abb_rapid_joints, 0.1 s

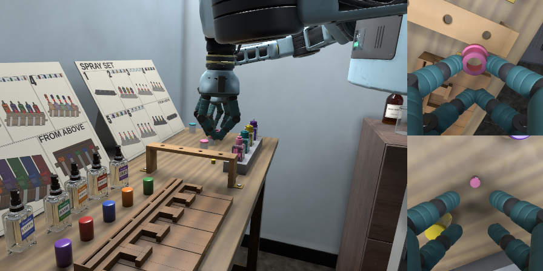R joints 44 76 -58 98 -102 78 -30, 434 -421 57, 0 0 -100, -64 -77 0, 25, tips 18 -21 131, 19 20 131, -19 21 131, -19 -21 131. L joints 81 15 -89 100 -99 91 -85, 395 -21 135, -1 1 -100, -99 -17 0, 17, tips 19 16 130, 19 -17 131, -19 -5 130, -19 6 130. Torso joints 695. Base. Camera 349 613 301, 11 -96 -27, -99 -13 4
T_ROB_R: MoveAbsJ [43.9,75.8,-58.5,97.7,-102.3,78.0,-29.7], vmax, fine, tool0;
T_ROB_R: g_MoveTo 25.5;
T_ROB_R: Set_thumb [18.2,-21.2,131.2];
T_ROB_R: Set_index [18.6,20.5,131.0];
T_ROB_R: Set_middle [-18.6,20.7,131.0];
T_ROB_R: Set_ring [-18.6,-20.8,131.1];
T_ROB_L: MoveAbsJ [80.8,14.8,-88.9,99.9,-98.9,90.8,-85.2], vmax, fine, tool0;
T_ROB_L: g_MoveTo 16.7;
T_ROB_L: Set_thumb [18.6,15.6,130.4];
T_ROB_L: Set_index [18.6,-17.3,131.3];
T_ROB_L: Set_middle [-18.6,-5.3,130.0];
T_ROB_L: Set_ring [-18.6,5.5,129.9];
Set_torso [694.6];
Set_base [0.0,0.0,0.0];

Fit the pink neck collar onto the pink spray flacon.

T_ROB_R: MoveAbsJ [43.9,75.8,-58.5,97.7,-102.2,77.9,-29.7], vmax, fine, tool0;
T_ROB_R: g_MoveTo 25.6;
T_ROB_R: Set_thumb [18.2,-21.3,131.3];
T_ROB_R: Set_index [18.6,20.8,131.1];
T_ROB_R: Set_middle [-18.6,21.1,131.1];
T_ROB_R: Set_ring [-18.6,-21.1,131.2];
T_ROB_L: MoveAbsJ [80.4,4.5,-90.0,95.7,-99.5,90.1,-88.0], vmax, fine, tool0;
T_ROB_L: g_MoveTo 1.8;
T_ROB_L: Set_thumb [18.6,4.4,126.3];
T_ROB_L: Set_index [18.6,1.6,123.4];
T_ROB_L: Set_middle [-18.6,9.3,121.8];
T_ROB_L: Set_ring [-18.6,-9.0,121.8];
Set_base [-0.1,0.0,0.0];
